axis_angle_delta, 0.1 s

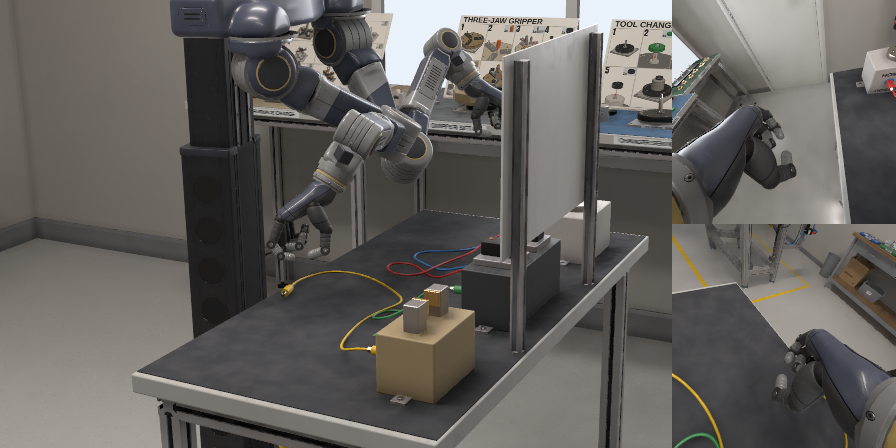R 228 -421 934, 16 -25 -96, -93 -35 -6, 10, tips 18 29 106, 17 65 108, 6 43 74, -10 40 66, -22 39 59. L 401 304 1002, 8 -25 -97, -95 -31 -1, 10, tips 17 -29 107, 18 -65 108, 6 -43 74, -10 -40 66, -21 -39 59. Base. Camera 906 -2071 1519, -34 90 -28, 94 34 -3

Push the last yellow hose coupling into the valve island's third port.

right position: -2.6 4.4 -1.6; rotation: 0.06 0.23 -0.97 9.0; gripper: 1.0; thumb: 0.0 0.0 0.0; index: 0.0 -0.1 0.0; middle: 0.0 0.0 0.0; ring: 0.0 0.0 0.0; little: 0.0 0.0 0.0
left position: 0.0 0.0 0.0; gripper: 1.0; thumb: 0.0 0.0 0.0; middle: 0.0 0.0 0.0; ring: 0.0 0.0 -0.1; little: 0.0 0.0 -0.1
base: 0.0 0.0 0.0
